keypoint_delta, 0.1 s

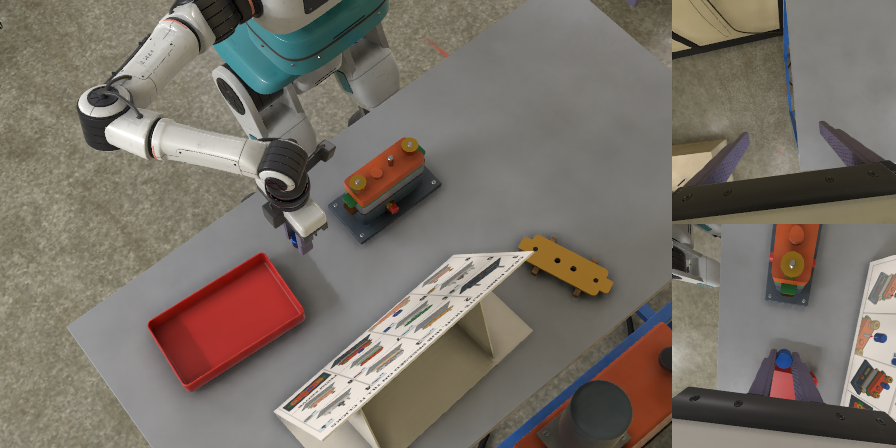R -151 1547 722, 0 100 0, 61 0 -79, 27. L 511 1503 1215, 0 100 0, -76 0 -65, 128. Base. Camera 2562, -5 90 43, 100 6 0

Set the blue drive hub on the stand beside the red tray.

R499536498516500479483500521 L500500500 B500500500
